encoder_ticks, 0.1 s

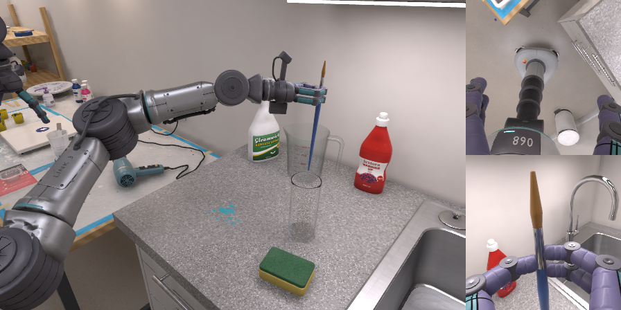R joints 113 10 -95 69 -133 15 -69, 297 -631 339, 5 -99 -9, -100 -5 2, 2, tips 0 -9 83, 8 5 84, -8 5 84. L joints 132 -14 82 35 129 113 -36, 323 -44 296, 0 0 -100, 0 -100 0, 83, tips 0 50 96, 8 -49 97, -8 -49 97. Torso joints 345. Camera -263 -460 525, 87 0 -48, -2 -100 -3
3336,2157,963,2834,530,2220,1262,2,0,-9,83,8,5,84,-8,5,84,3551,1892,2986,2441,3517,3335,1636,83,0,50,96,8,-49,97,-8,-49,97,345

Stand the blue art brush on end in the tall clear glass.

3332,2150,981,2858,536,2196,1255,0,0,-1,78,8,-1,80,-8,-2,80,3551,1891,2986,2440,3517,3335,1635,83,0,50,96,8,-49,97,-8,-49,97,345
